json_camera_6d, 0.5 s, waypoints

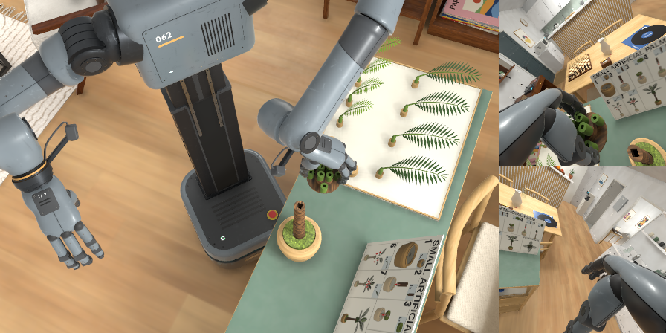R -313 117 934, 8 44 89, 42 80 -43, 96, tips 17 -13 122, 29 106 123, 6 107 125, -18 107 121. L 165 17 1111, 3 41 91, -99 -9 7, 64, tips 17 -7 124, 27 -86 125, 6 -90 125, -14 -42 57. Base. Camera 1417, -8 -44 -89
{"right": {"position": [-0.313, 0.117, 0.934], "rotation": [0.902, -0.415, 0.120, 0.424, 0.797, -0.431], "gripper": 0.096, "thumb": [0.017, -0.013, 0.122], "index": [0.029, 0.106, 0.123], "middle": [0.006, 0.107, 0.125], "ring": [-0.018, 0.107, 0.121]}, "left": {"position": [0.165, 0.017, 1.111], "rotation": [-0.109, 0.907, -0.408, -0.994, -0.089, 0.069], "gripper": 0.064, "thumb": [0.017, -0.007, 0.124], "index": [0.027, -0.086, 0.125], "middle": [0.006, -0.090, 0.125], "ring": [-0.014, -0.042, 0.057]}, "base": [0.000, 0.000, 0.000]}

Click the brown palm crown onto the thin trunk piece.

{"right": {"position": [-0.313, 0.117, 0.934], "rotation": [0.902, -0.415, 0.120, 0.424, 0.796, -0.432], "gripper": 0.096, "thumb": [0.017, -0.013, 0.122], "index": [0.029, 0.106, 0.124], "middle": [0.006, 0.107, 0.125], "ring": [-0.018, 0.107, 0.121]}, "left": {"position": [0.127, 0.037, 1.078], "rotation": [-0.439, 0.823, -0.359, -0.895, -0.365, 0.257], "gripper": 0.050, "thumb": [0.017, -0.018, 0.124], "index": [0.027, -0.082, 0.125], "middle": [0.006, -0.082, 0.124], "ring": [-0.013, -0.042, 0.057]}, "base": [0.000, 0.000, 0.000]}
